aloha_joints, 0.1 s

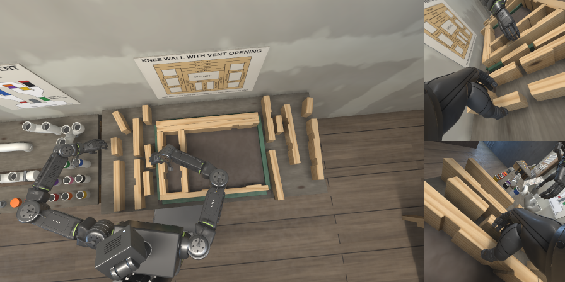R joints 71 16 -89 88 94 -57 -38, 431 90 117, -1 -4 -100, -25 97 -4, 52, tips 13 6 104, 18 71 105, 4 70 106, -10 70 103, -22 71 92. L joints 112 85 -124 94 124 -56 -62, 454 412 193, 0 0 -100, -54 84 0, 48, tips 12 -9 105, 18 -70 106, 4 -70 105, -11 -70 102, -23 -71 91. Torso joints 741. Base. Camera 321 -240 1460, 20 3 -98, 12 -99 0
[1.960, 1.481, -2.171, 1.649, 2.162, -0.976, -1.079, 0.60, 0.012, -0.009, 0.105, 0.018, -0.070, 0.106, 0.004, -0.070, 0.105, -0.011, -0.070, 0.102, -0.023, -0.071, 0.091, 1.243, 0.273, -1.559, 1.541, 1.634, -0.987, -0.663, 0.64, 0.013, 0.006, 0.104, 0.018, 0.071, 0.105, 0.004, 0.070, 0.106, -0.010, 0.070, 0.103, -0.022, 0.071, 0.092, 0.741, 0.000, 0.000, 0.000]

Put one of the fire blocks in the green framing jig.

[1.766, 1.297, -2.090, 1.438, 2.344, -1.023, -1.380, 0.60, 0.013, -0.008, 0.105, 0.018, -0.070, 0.106, 0.004, -0.070, 0.105, -0.011, -0.070, 0.102, -0.023, -0.072, 0.091, 1.317, 0.392, -1.560, 1.701, 1.643, -0.954, -0.551, 0.61, 0.013, 0.008, 0.105, 0.018, 0.070, 0.105, 0.004, 0.070, 0.106, -0.010, 0.071, 0.103, -0.023, 0.071, 0.092, 0.741, 0.000, 0.000, 0.000]
